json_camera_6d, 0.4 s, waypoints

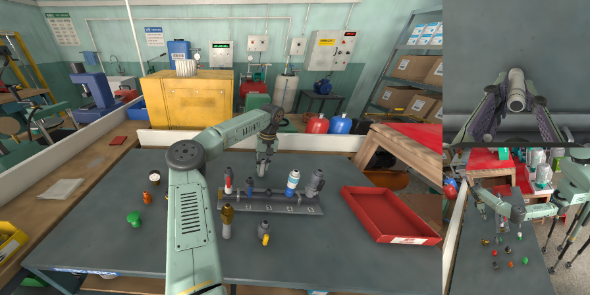R 184 84 720, 0 84 54, 100 3 -5, 23. Base. Camera 515, 0 -84 -54
{"arm": {"position": [0.184, 0.084, 0.720], "rotation": [0.062, -0.537, 0.841, 0.998, 0.030, -0.054], "gripper": 0.023}, "base": [0.000, 0.000, 0.000]}

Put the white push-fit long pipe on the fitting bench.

{"arm": {"position": [0.183, 0.087, 0.721], "rotation": [0.063, -0.537, 0.842, 0.998, 0.029, -0.056], "gripper": 0.013}, "base": [0.000, 0.000, 0.000]}
